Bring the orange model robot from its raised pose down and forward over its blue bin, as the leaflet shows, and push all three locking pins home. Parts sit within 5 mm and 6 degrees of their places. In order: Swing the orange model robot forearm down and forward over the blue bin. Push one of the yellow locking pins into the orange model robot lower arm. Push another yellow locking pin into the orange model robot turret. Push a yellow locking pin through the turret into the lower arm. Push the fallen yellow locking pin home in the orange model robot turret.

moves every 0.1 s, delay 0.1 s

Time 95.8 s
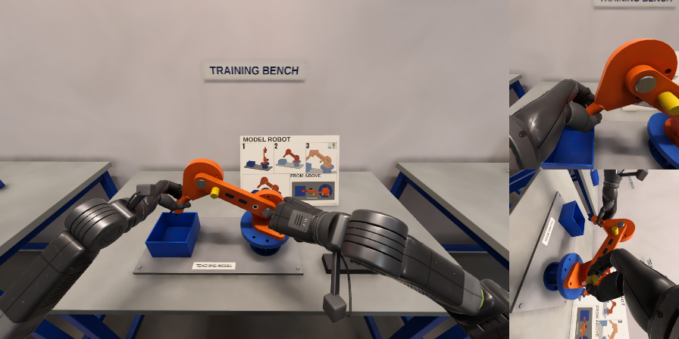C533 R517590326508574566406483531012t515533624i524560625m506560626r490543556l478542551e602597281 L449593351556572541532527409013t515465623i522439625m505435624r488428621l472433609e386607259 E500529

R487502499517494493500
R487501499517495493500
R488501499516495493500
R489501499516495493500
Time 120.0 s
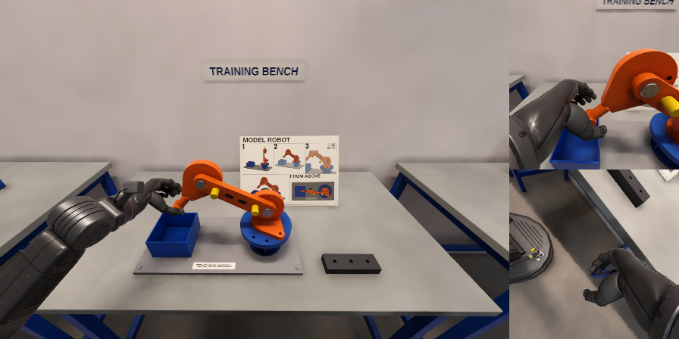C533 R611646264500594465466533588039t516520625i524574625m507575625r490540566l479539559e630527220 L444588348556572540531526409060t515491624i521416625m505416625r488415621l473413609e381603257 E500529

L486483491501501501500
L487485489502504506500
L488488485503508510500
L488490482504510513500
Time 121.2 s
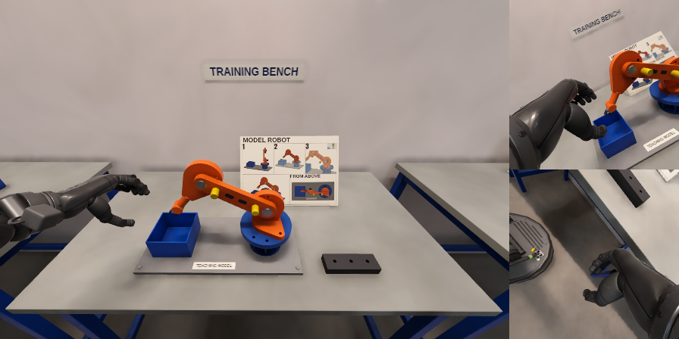C532 R611646264500594465466533588039t516520625i524574625m507575625r490540566l479539559e631527220 L429575327532587537485543411060t515491624i521416625m505416625r488415621l473413609e364579234 E500529

L490492484503509511500
L490492484503508511500
L491492485503508510500
R500499501 L492492487502507509500
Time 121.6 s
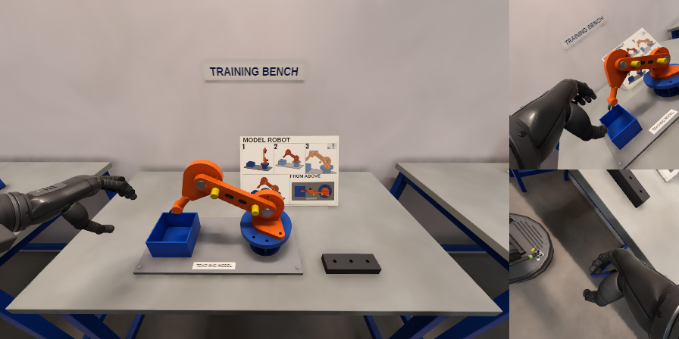C532 R611646264500594465466533588039t516520625i524574625m507575625r490540566l479539559e631527220 L425572320523589538469544416060t515491624i521416625m505416625r488415621l473413609e366584232 E500529

L494494490502506508500
L496496494501504506500
hold
hold
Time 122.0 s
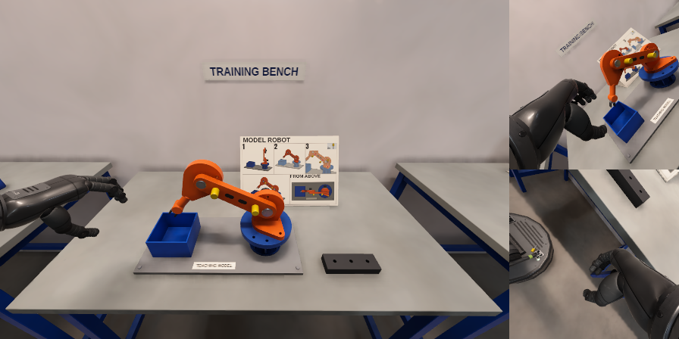C532 R611646264500594465466533588039t516520625i524574625m507575625r490540566l479539559e631527220 L423571317518590539460543419060t515491624i521416625m505416625r488415621l473413609e366585231 E500529

L500500501
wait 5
L500500502
hold
hold
hold
hold
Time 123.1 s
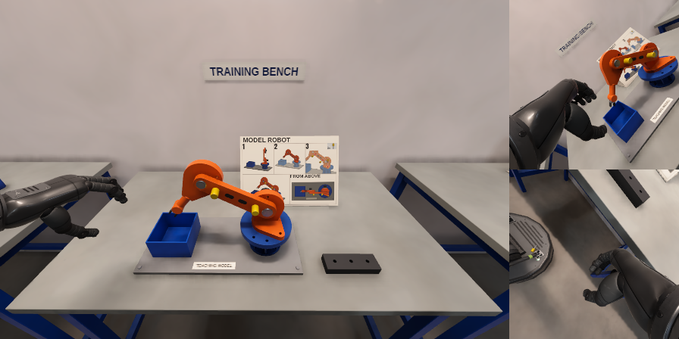C532 R611646264500594465466533588039t516520625i524574625m507575625r490540566l479539559e631527220 L423571317518590538460543419060t515491624i521416625m505416625r488415621l473413609e366585231 E500529

hold
hold
hold
hold
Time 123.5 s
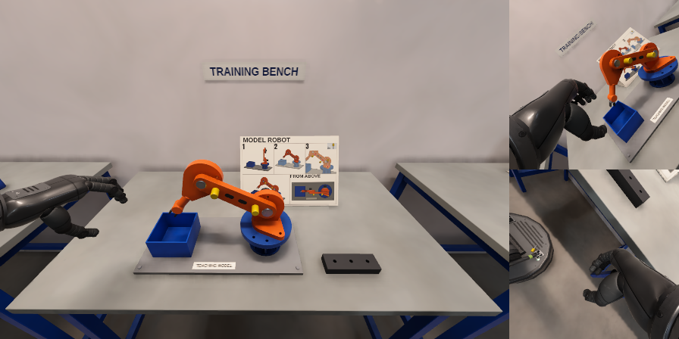C532 R611646264500594465466533588039t516520625i524574625m507575625r490540566l479539559e631527220 L423571317518590538460543419060t515491624i521416625m505416625r488415621l473413609e366585231 E500529

R499501501 L500499501
R499504501e499504502 Le498500502
R499508501e499508501 Le497501504
R500511501e499513499 Le496503506
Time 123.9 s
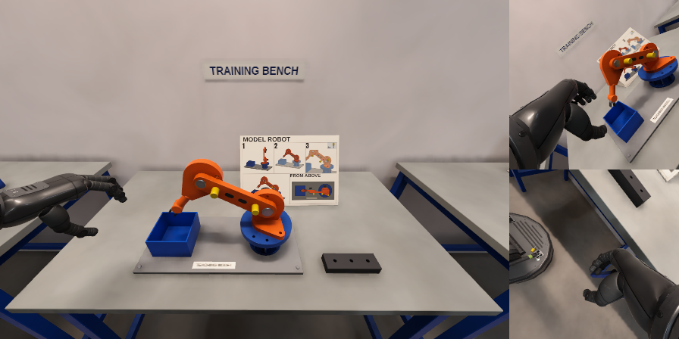C533 R610647264500594465466533588039t516520625i524574625m507575625r490540566l479539559e631529220 L423570317518591538460542419060t515491624i521416625m505416625r488415621l473413609e365584232 E500529

R500514501e499515498 L499498502e496502506
R500517501499501500500e499518499 Le496503507
R499519501e498520501 Le495503508
R500520501e498521501 L500499501e495504508
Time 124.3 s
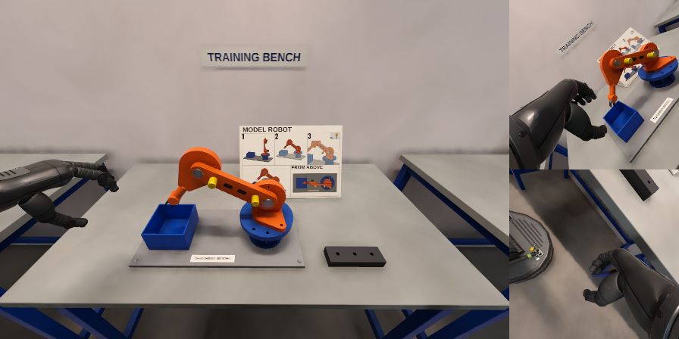C534 R610647262500594465466533588039t516520625i524574625m507575625r490540566l479539559e630528219 L423563315518590539461543419060t515491624i521416625m505416625r488415621l473413609e364578233 E500529

R499522501e498521501 Le496504508
R500522501e498522502 Le496504508
R500523500e497522502 Le497504508
R500521501e496521500 Le497505508
